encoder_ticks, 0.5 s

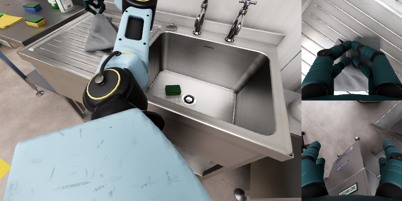R joints 145 54 -126 109 -59 91 136, 418 -242 1033, 0 0 -100, 0 100 0, 112, tips 19 -66 131, 19 66 131, -19 66 131, -19 -66 131. L joints 107 57 64 61 108 79 -131, 88 864 1036, 10 53 -84, 98 -19 0, 0, tips 19 5 131, 19 -6 132, -19 -10 131, -19 9 132. Torso joints 607. Camera 77 71 1298, 20 56 -80, 94 -34 0
3693,2662,616,3292,1379,3088,3594,112,19,-66,131,19,66,131,-19,66,131,-19,-66,131,3270,2693,2775,2747,3281,2952,559,0,19,5,131,19,-6,132,-19,-10,131,-19,9,132,607

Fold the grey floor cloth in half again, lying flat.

3693,2662,616,3292,1378,3088,3594,112,19,-66,131,19,66,131,-19,66,131,-19,-66,131,3284,2682,2745,2765,3266,3000,559,0,19,-9,124,19,17,119,-19,10,121,-19,-13,120,607
